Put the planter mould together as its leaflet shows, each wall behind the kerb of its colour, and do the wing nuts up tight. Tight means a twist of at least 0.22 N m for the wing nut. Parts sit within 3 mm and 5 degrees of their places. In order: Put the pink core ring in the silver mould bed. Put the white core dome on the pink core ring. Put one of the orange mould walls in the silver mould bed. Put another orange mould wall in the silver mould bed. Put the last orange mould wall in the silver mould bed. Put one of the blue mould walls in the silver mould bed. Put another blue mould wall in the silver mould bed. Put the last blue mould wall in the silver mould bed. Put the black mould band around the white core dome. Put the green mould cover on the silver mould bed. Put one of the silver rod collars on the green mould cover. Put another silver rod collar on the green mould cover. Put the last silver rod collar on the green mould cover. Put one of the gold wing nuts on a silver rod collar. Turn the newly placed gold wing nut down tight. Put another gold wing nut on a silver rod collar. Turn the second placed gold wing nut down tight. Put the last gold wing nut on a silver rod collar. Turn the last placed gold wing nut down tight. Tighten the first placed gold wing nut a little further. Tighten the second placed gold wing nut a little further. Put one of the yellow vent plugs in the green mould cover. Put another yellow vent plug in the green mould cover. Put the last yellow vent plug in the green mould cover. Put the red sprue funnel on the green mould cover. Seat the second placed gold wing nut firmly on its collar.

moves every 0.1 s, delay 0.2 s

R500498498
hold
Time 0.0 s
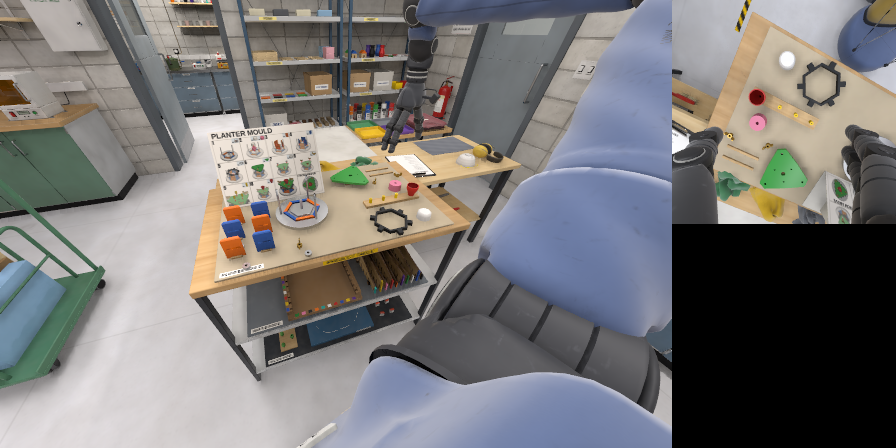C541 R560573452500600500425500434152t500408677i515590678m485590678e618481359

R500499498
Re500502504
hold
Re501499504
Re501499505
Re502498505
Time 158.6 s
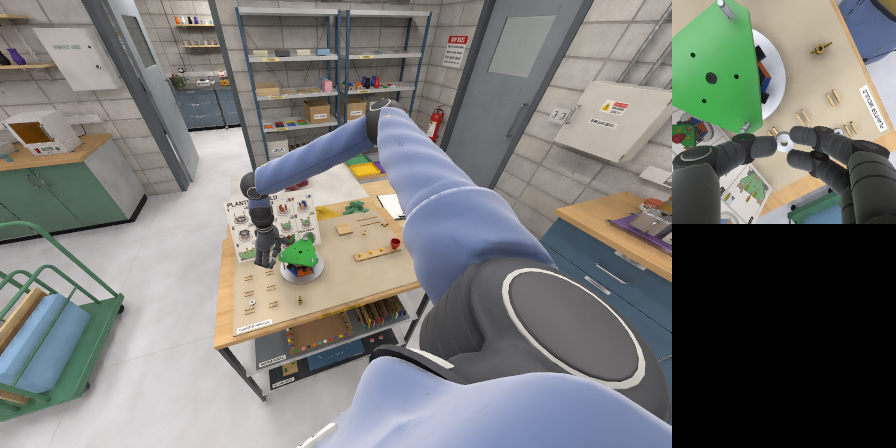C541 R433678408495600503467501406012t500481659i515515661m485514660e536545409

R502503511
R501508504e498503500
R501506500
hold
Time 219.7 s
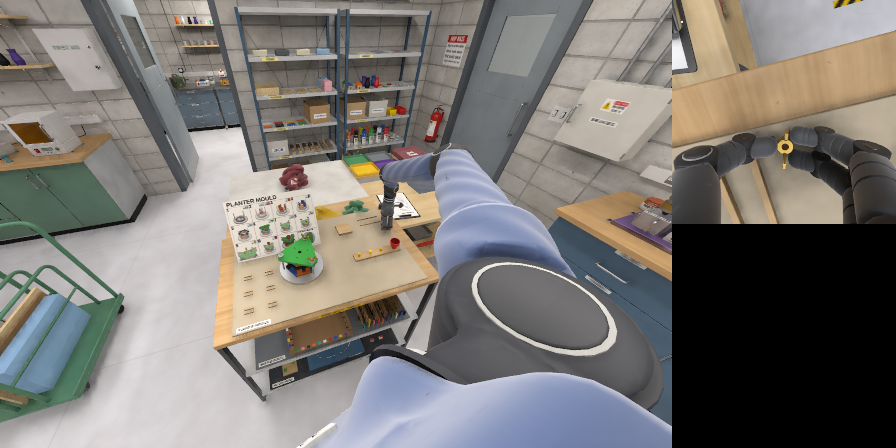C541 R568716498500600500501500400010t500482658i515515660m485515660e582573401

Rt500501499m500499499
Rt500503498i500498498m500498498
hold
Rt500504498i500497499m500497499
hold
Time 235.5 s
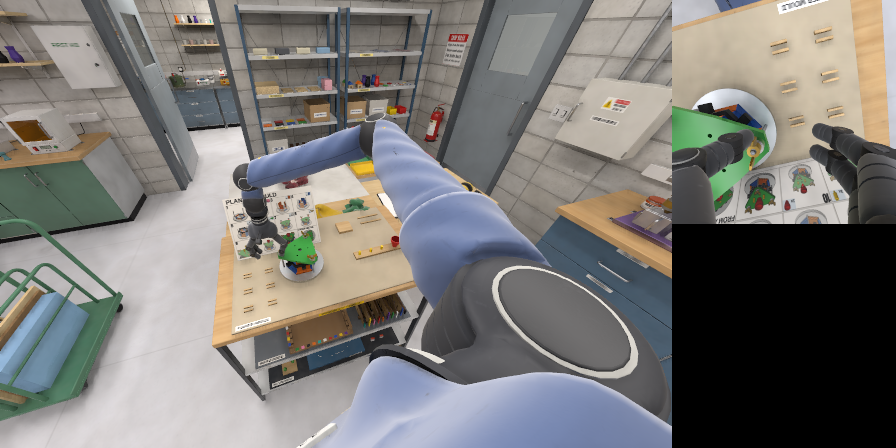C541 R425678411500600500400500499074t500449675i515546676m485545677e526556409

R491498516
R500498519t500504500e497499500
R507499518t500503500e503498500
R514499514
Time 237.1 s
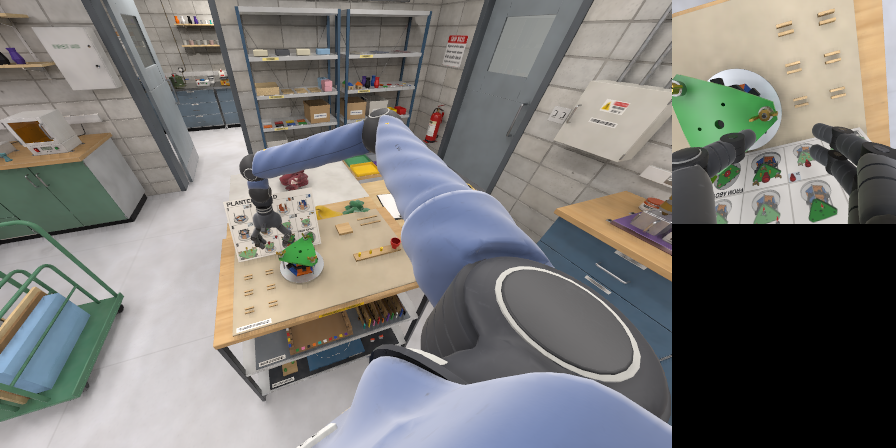C541 R430675422500600500400500499070t500452675i515546676m485545677e532553409

R500494498500481500500t500509489i500488483m500488483
R501489497500463500500t500512484i500488485
R503489496500455500500t500510488i500490491m500490490e498485499
R505493495500454500500t500506494i500490498m500490497e499485499
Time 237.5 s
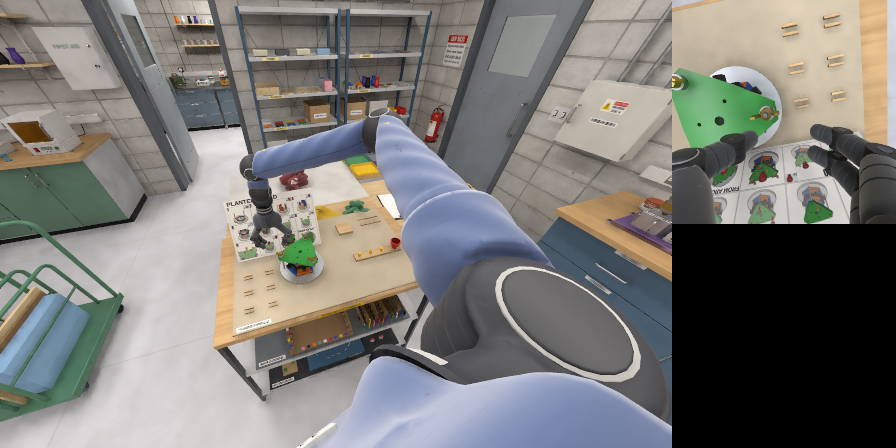C541 R430674422499600500402499479053t500460668i515536665m485536666e532550409

R505495495500454500500i500494500m500494500
R505496495501454500500t500503500i500495500m500495500
R506498495501454500500t500506500i500497500m500497500e500490499
R506498494500454500500t500503500i500500499m500500499e499489499
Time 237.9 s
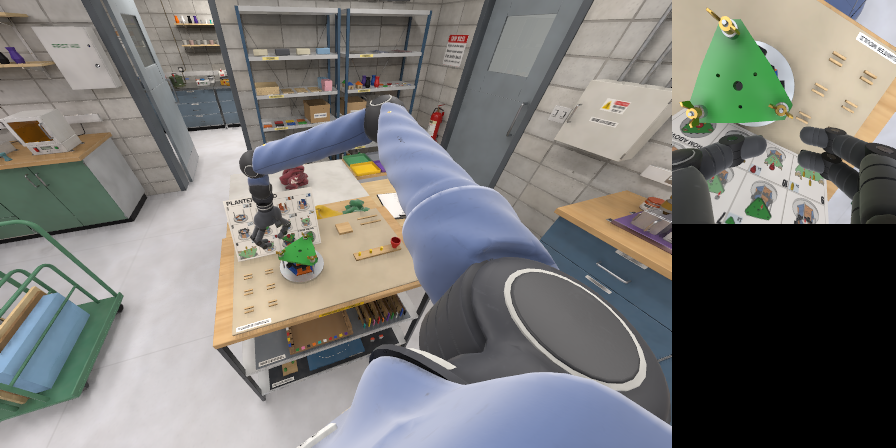C541 R432670420499600500446500416035t500469658i515526660m485526660e533543409

R507499494500454499500t500504499i500498499m500499499e499490499
R507501493500457500500t500502500i500499500m500499500e500493499
R508506492500470500500t500501500i500498500m500498500
R508510493500484500500t500504499i500496499m500496499
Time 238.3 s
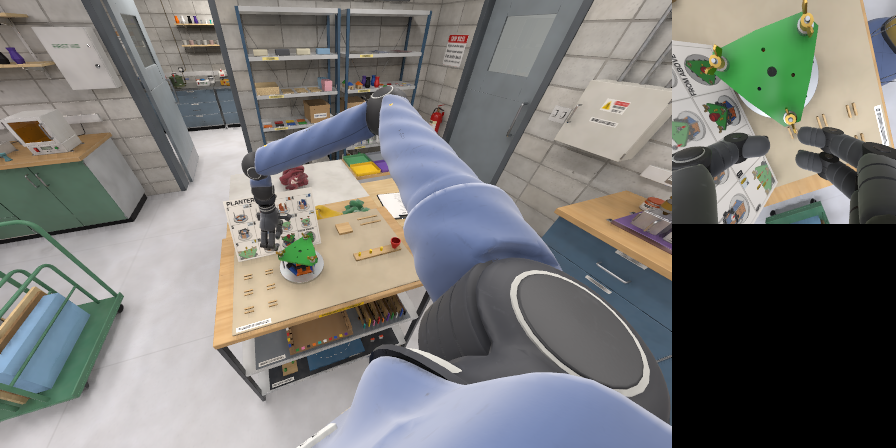C541 R435671419500600500504500400028t500473658i515524660m485525659e533538408

R505512495500494500500t500501500i500499500m500499500
R502511497i500501501m500501501
R501506498500500500500i500502501
R500500498
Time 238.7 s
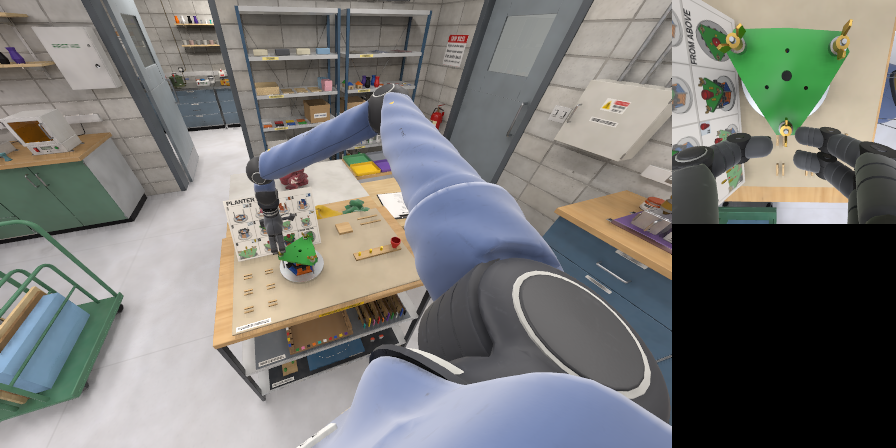C541 R437676417500600500526500404024t500475658i515522660m485522660e534540408

hold
hold
hold
R500505499501498500500
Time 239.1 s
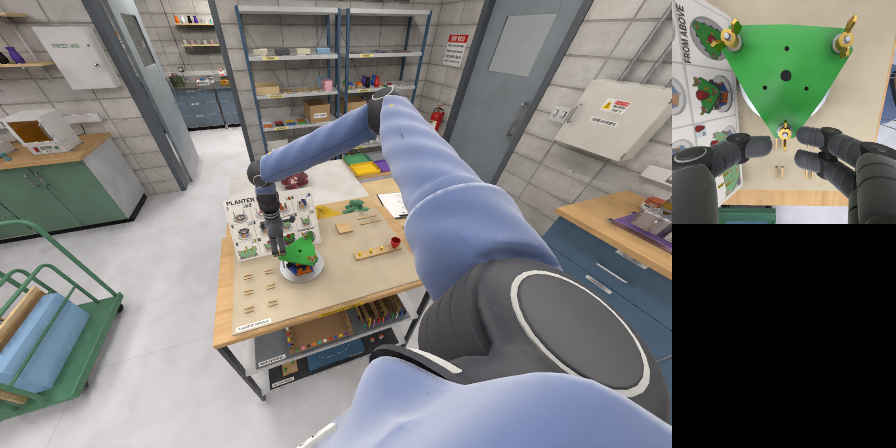C541 R437676417500600500527500404026t500475658i515523660m485524660e534540408

R500511500501496500500
R500513500
R500512499500499500500
R500510498
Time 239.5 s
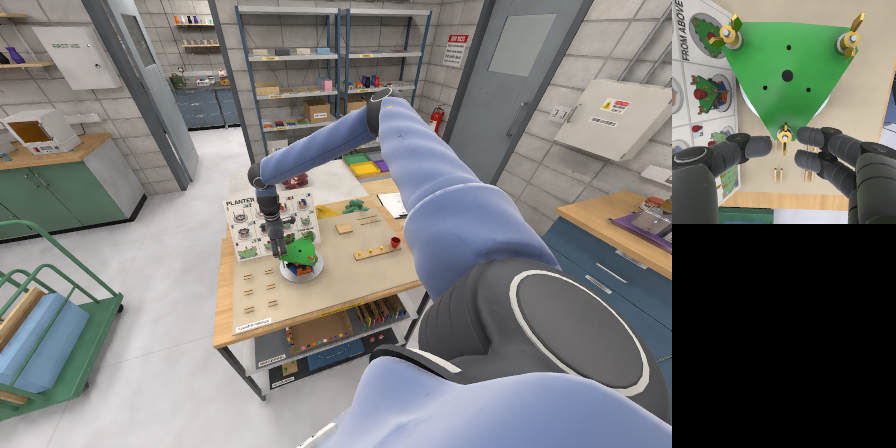C541 R437680417500600501530501405026t500475658i515523660m485524660e533542409

R500507498
hold
R500499498
hold
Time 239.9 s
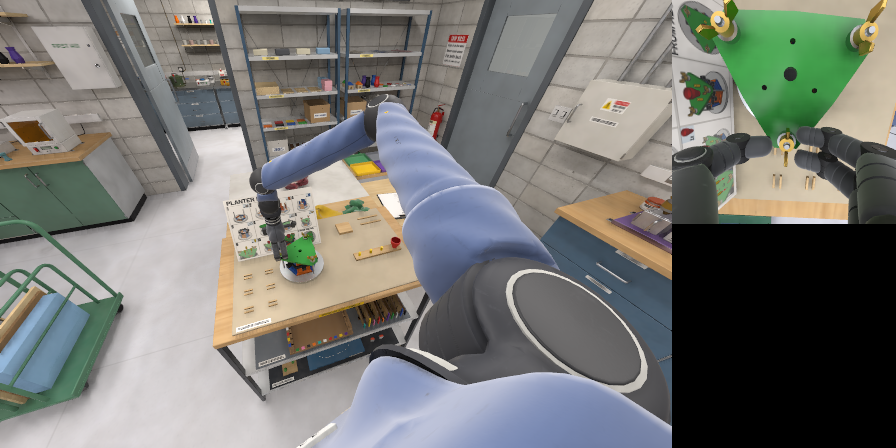C541 R438684417500600500530501405026t500475658i515523660m485524660e532544408

hold
Rt500505500i500496500m500496500
Ri500495500m500495500
Rt500505500i500495500m500495500
Rt500503500i500495500m500495500
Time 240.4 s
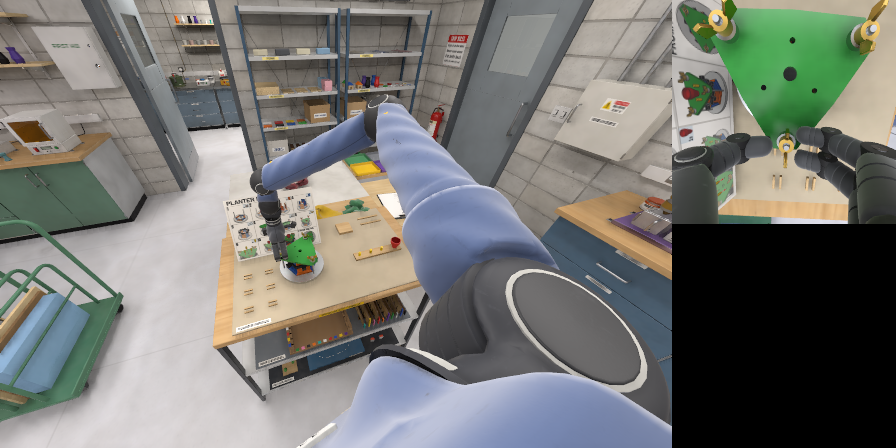C541 R438684417500600501530501405022t500477658i515521660m485522660e532544409

Rt500503500i500495500m500495500
Rt500503500i500495500m500495500
Rt500503500i500495500m500495500
Rt500504500i500498500m500495500
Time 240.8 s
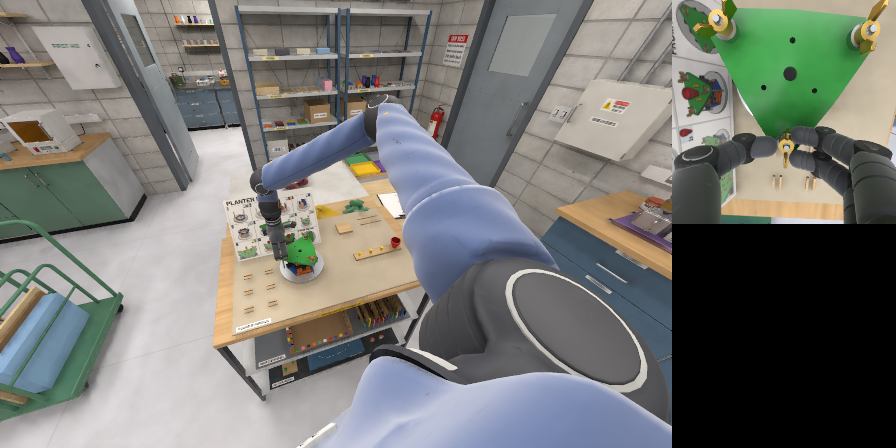C541 R438684417500600501530501405010t500482658i515515660m485515660e532544409

Rt500501499i500498499m500498499
Rt500505496i500494496m500495496
Rt500509493i500491494m500491494
Rt500510493i500490494
Rt500510495i500489495m500490495
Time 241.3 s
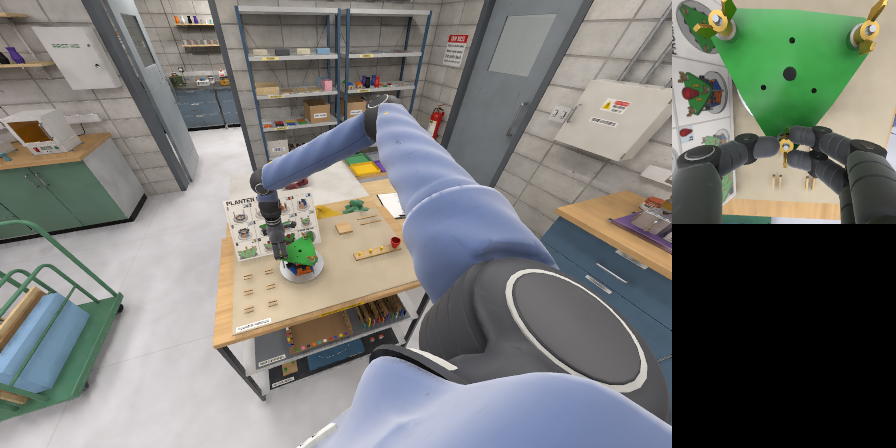C541 R438684417500600501530501405006t500484658i515513660m485513660e532544409

hold
hold
Rt500510495m500490495
hold
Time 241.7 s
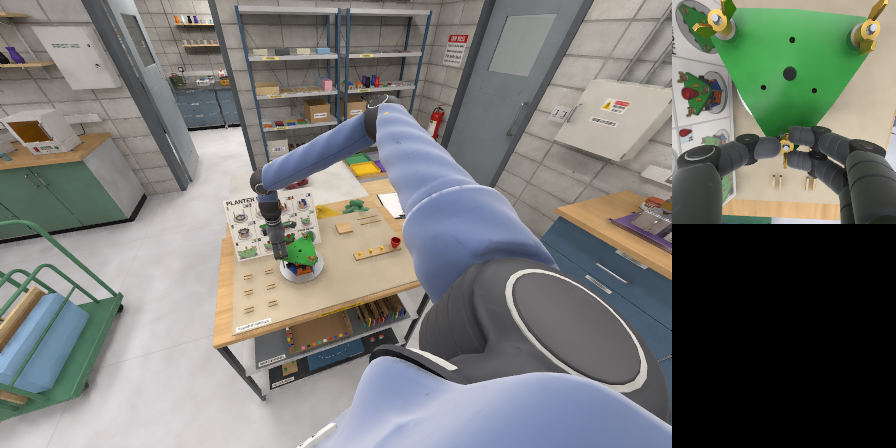C541 R438684417500600501530501405005t500485657i515512660m485513660e532544409

R500498499500503500500
R500498499500521500500e500505500
R501499499500539500500
R501499499500547500500
R501499499499549500500e505515501
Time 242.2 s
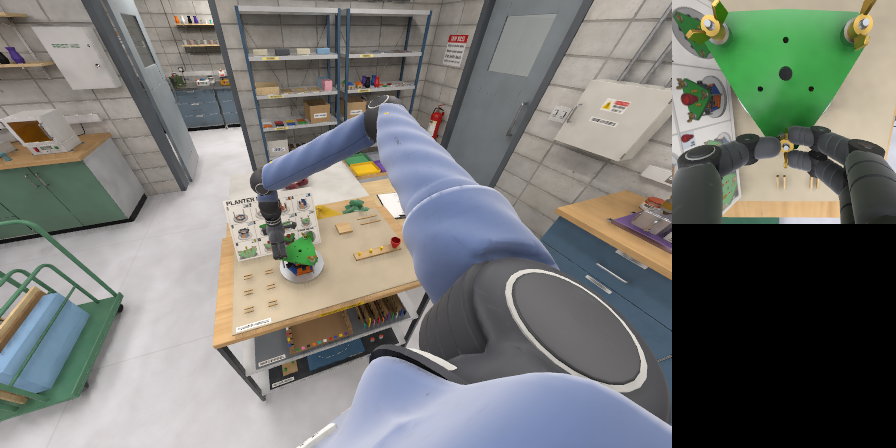C541 R438683417499600501509501400005t500485657i515512660m485513660e533545409

R501499498499550500500
R501499498500550500500
R501499498500550500500e505513500
R501499498500550500500m500488494
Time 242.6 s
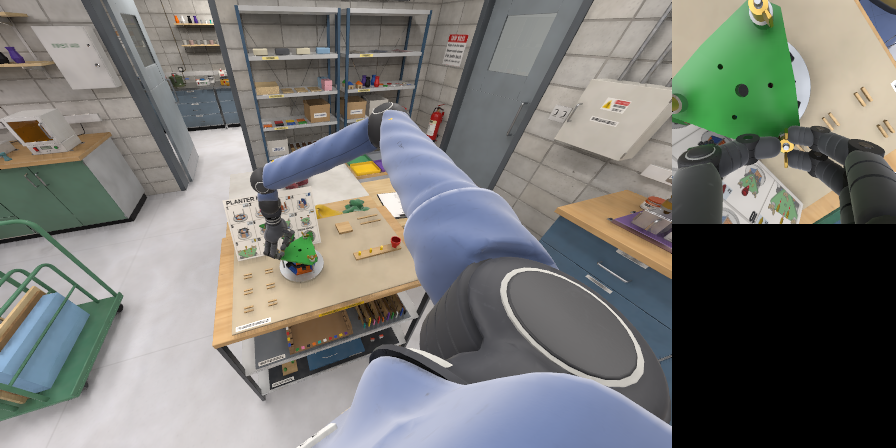C541 R438684417500600501440500420005t500485657i515511660m485513660e536552409

R501499498500549500500
R501499498499549500500e504513500
R501499498499539500500
R501499498500519500500
